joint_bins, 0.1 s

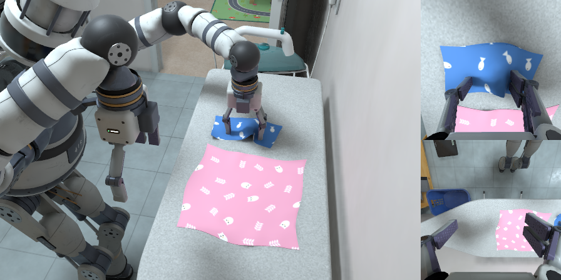R joints 169 41 71 81 -51 -115 42, 371 -249 1102, 0 0 -100, 0 100 0, 120. L joints 138 17 70 68 -68 -89 -42, 521 118 899, 5 6 -100, 100 3 5, 75. Torso joints 379. Camera 574 -641 1558, -14 72 -68, 98 19 0

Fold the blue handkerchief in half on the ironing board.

128 128 128 128 128 128 128 255 128 129 128 130 128 129 129 98 128
